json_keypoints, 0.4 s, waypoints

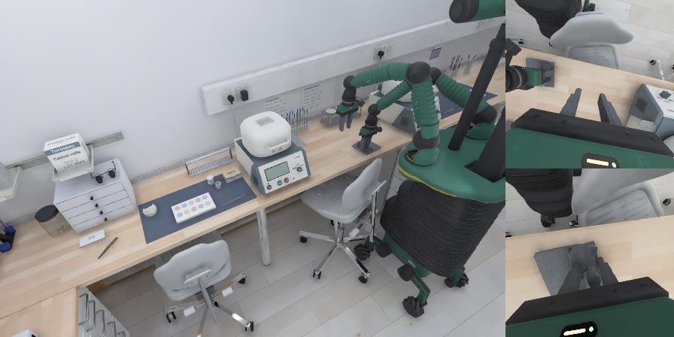R 454 145 23, -1 11 -99, -11 99 11, 37. L 436 342 251, 0 0 -100, 0 100 0, 39. Base. Camera -598 1320 1115, 72 -28 -63, -43 -90 -10
{"right": {"points": [454.7, 131.9, 142.2, 456.5, 116.6, 19.9, 450.6, 172.5, 25.9]}, "left": {"points": [436.8, 342.3, 371.3, 436.1, 371.3, 251.2, 436.4, 312.2, 251.5]}, "base": [0.0, 0.0, 0.000]}

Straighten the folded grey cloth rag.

{"right": {"points": [453.7, 141.4, 141.0, 453.9, 134.8, 17.9, 448.0, 190.0, 27.9]}, "left": {"points": [436.4, 342.9, 371.5, 435.8, 372.0, 251.4, 436.1, 312.8, 251.6]}, "base": [0.6, 0.0, 0.000]}
